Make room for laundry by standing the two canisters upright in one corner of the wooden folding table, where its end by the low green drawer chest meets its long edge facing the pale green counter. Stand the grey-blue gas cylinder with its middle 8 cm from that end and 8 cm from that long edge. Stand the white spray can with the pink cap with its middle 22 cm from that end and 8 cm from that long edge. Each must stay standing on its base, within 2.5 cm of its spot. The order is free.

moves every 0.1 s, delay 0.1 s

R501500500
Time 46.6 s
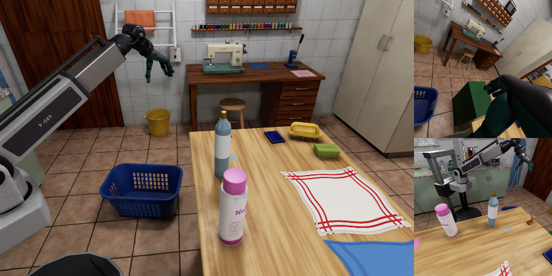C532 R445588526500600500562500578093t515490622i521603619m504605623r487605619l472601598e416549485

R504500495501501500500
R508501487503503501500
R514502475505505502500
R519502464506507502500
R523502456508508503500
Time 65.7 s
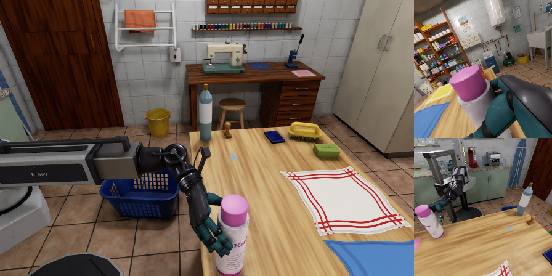C532 R516622347583550476473501404093t515490622i521603619m504605623r487606620l472602598e455602387

Rt500505500i500496501m500495500r500495500l500497502
Rt500505500
Rt500505500m500496500r500496499l500497502
Rt500505500i500503499m500496500r500496500l500497502
Rt500505500m500495500r500495500l500496502
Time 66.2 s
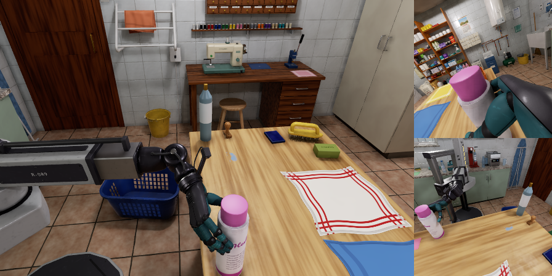C532 R516622346583550476473501404089t515496622i521600620m504599623r487599619l472598600e455602387

Rt500505500m500496500r500495500l500496502
Rt500505500m500495500r500496500l500496502
Rt500504500m500501500r500496500l500496502
Rt500504500r500495500l500496502
Rt500503500r500499500l500496501
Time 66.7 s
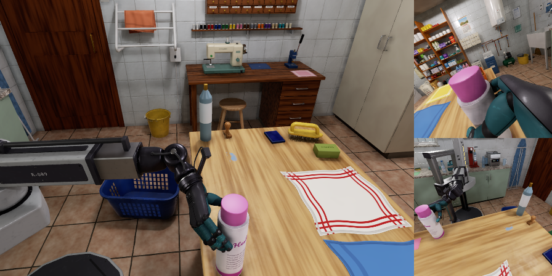C532 R516622346583550476473501404081t515503622i521603619m504595623r488593619l472592603e455602387

Rt500503500r500501500l500496501
hold
Rt500502500l500501500
hold
Rl501500500
Rt500501500l501497501
Rl500497501
hold
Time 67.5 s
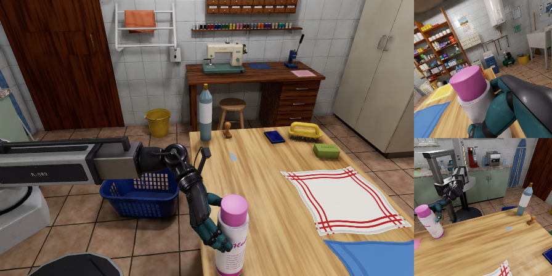C532 R516622347583550476473501404078t515507622i521603619m504597623r487594619l472587605e455602387

Rl500496501
Rt500501500i500498501m500499500r500502500l500509496
Rt501515499i500491503m500495500r500501500l500510496
Rt502531495i499483504m500490500r500499500
Rt503538490i499479504m500487500r500495501
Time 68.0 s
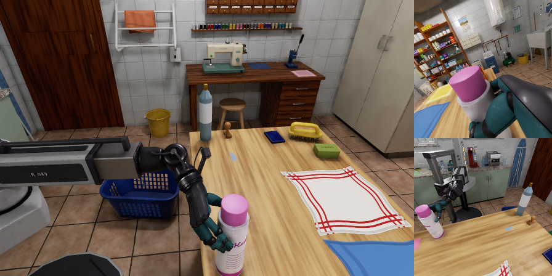C532 R516622347583550476473501404072t516511622i521601620m504596623r487595619l472592603e455602387

Rr500497501
Rt503539488i500478503m500486499r500494500l500498501
Rt503540487i500480503r500496500
hold
Rt502540486r500496500
R501496501
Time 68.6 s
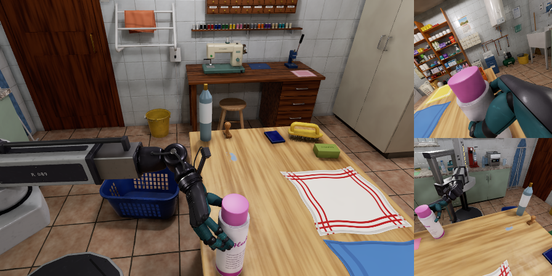C532 R515621347584550476473501404067t516512623i521596621m504593623r487592620l472592603e455601387

R500491502i500482502r500498500
R499485505t503541486r501500500
R499481507
R499483509t505541486r500497500
R499488510r500495501
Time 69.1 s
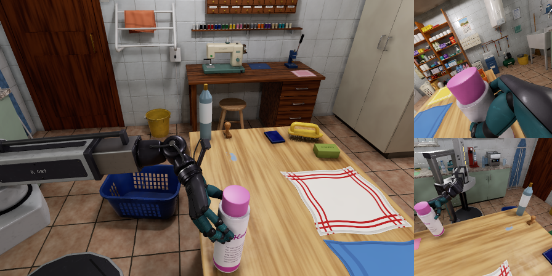C532 R515615348583550476472501404067t513512622i521596621m504593623r488593619l472592603e455597388

R500494507t506541486r500497501
hold
Ri499483502r500496500
hold
R500499502
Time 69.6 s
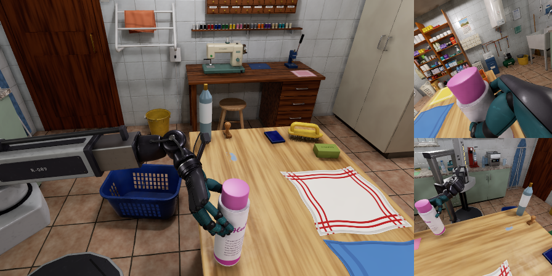C532 R515613350583550476472501404067t514512622i521596621m504593623r487592620l472592603e455594390

R499499508499499500500
R498499516500498500500r500498500
R497499527500497500500
R496499536500495500500
R494499544500494500500
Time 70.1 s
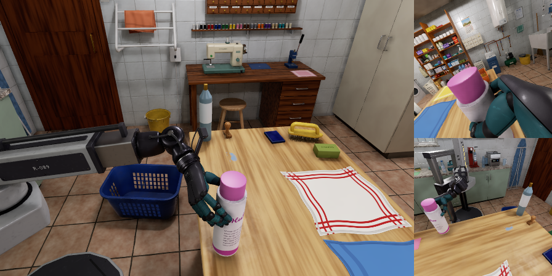C532 R514613359584550479476500403067t514512622i520596621m504593623r487592619l472592603e453594394

R494498550500494500500
R494498552500494499500
R494499551501493499500
R494500551501493500500
R495499552500493500500
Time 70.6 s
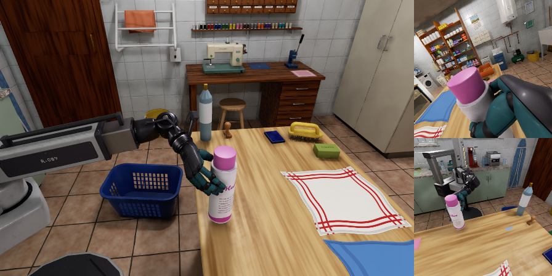C532 R511613386587549490487501401067t514512622i520596621m504593623r487592619l472592603e446595412

R496499553500493500500
R496499552500493500500
R495499552501493499500
R495500551501493499500
R495500552500493500500t506541486i500484502r500499500
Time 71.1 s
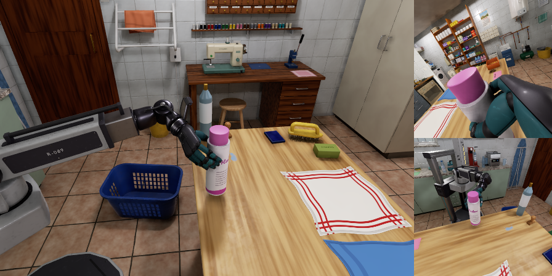C532 R508612414588548500500502400067t514512622i520596621m504593623r487592619l472592603e441595431

R494500552500493500500
R494501551501493500500
R495501551501493500500m500486500r500497501
R496501548500493500500
R496502545500494499500t504539487r500495501
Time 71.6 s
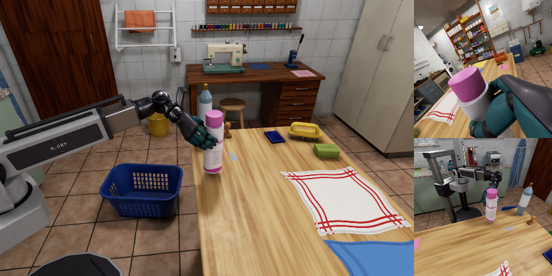C532 R505613443587548511512502401067t516513622i520597621m504594623r487593620l472592603e436595450

R496503541500494499500
R496504538500495500500
R496505533501495500500
R497505528501496500500
R498506523500496500500
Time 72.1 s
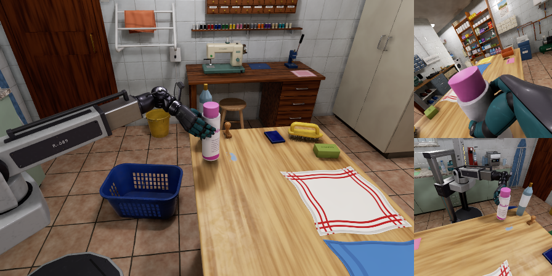C532 R503615464586547520521502402067t517513622i520597621m504594623r487592620l472592603e433597465

R498508519500497500500t502539487
R499510512500498500500
R500511506
R500508503
R500505501
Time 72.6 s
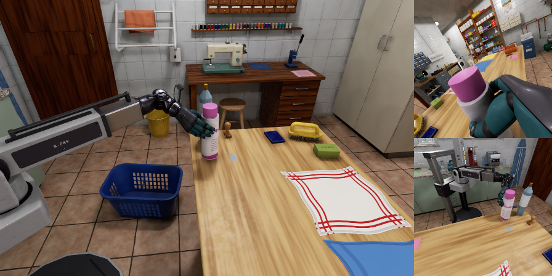C532 R503621471586547523524502403067t516513622i520597621m503594623r487592620l472592603e432601471

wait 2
R500501500t501530492i501488502m501489500r501496500
Rt500511499i500496501m500496500r500499500
R501501500t500499500i500501500m500501500r500501500
Rl500501500
Rt500501500m500501500r500501500
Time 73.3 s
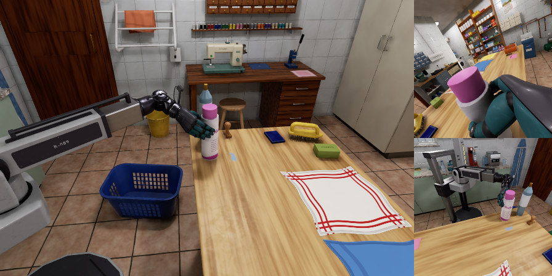C532 R502621471585547523524502403069t516512623i521597621m504594623r487592620l472592603e432602471

Rt500501500i500501500m500502500r500502500l500501499
Rt500499500i500502499m500504500r500504500l500503499
Rt499493500i500504499m500507500r500507500l500504498
Rt499483499m500508500r500510500l500506497
Rt499480499i500503499l500505497
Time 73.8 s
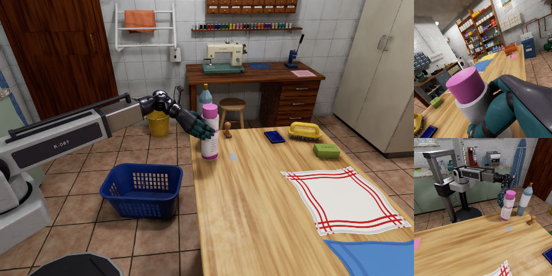C532 R502622471585547523524502403081t516505623i521601620m504600623r487599620l472597601e432602471

Rt500488499r501504499
Rl500502499
R500500500
R496500499
R490500498i501500500
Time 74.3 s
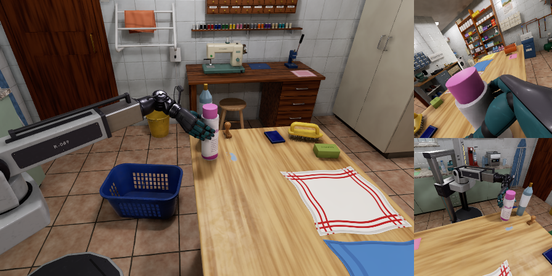C532 R502622471585547523524502403093t515490622i521603619m504604623r488605619l472601599e432602471

R482499496
R475498494
R467496493
R462493493
R460488495
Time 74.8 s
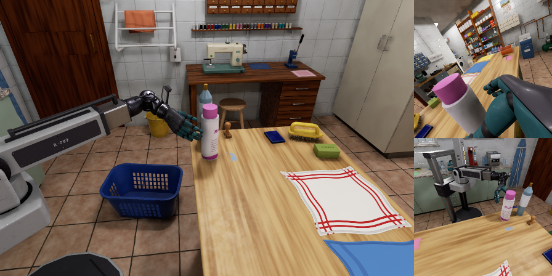C532 R488620468585547523525502403093t515490622i522603619m504604623r488605619l472601599e421602467

R462483497
R469481501
R477482504
R486486504
R491490503
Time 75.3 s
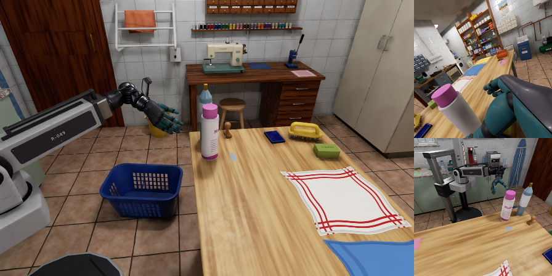C532 R472612468585547523525502403093t515490622i522603619m504605623r488605619l472601599e404595465

R497496502
R500499501
R501500501
hold
hold
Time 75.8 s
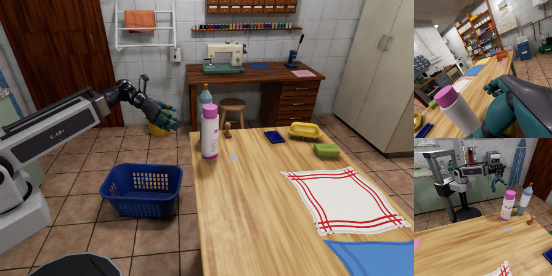C532 R469609469585547523524502403093t515490622i522603619m504604623r488605619l472601599e402593465

hold
hold
hold
hold
hold
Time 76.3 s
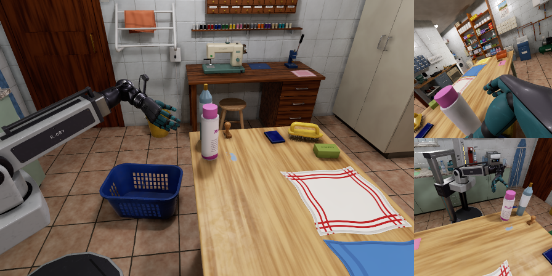C532 R469609469585547523524502403093t515490622i522603619m504605623r488605619l472601599e402593465

done
